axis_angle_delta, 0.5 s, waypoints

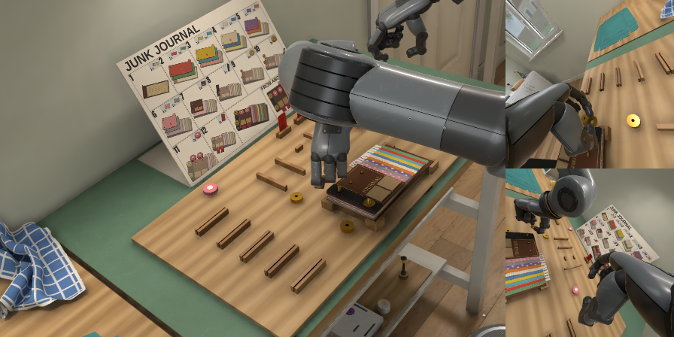R 442 -163 993, 0 0 -100, 91 42 1, 21, tips 17 21 107, 26 72 109, 6 44 75, -13 41 67. L 468 123 881, 0 2 -100, 33 -94 -2, 6, tips 16 -28 109, 25 -57 110, 6 -45 65, -13 -42 58. Base. Camera 58 865 1581, 49 -63 -61, -84 -52 -14

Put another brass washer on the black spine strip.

right position: 0.0 0.0 0.0; gripper: 2.1; thumb: 0.0 0.0 0.1; index: 0.0 0.0 0.0; middle: 0.0 0.0 0.0; ring: 0.0 0.0 0.0
left position: -2.2 -1.1 -0.9; rotation: -0.12 0.14 0.98 2.9; gripper: 0.0; thumb: 0.2 -0.6 -0.3; index: 0.0 0.6 -0.4; middle: 0.0 0.0 0.0; ring: 0.0 0.0 0.0
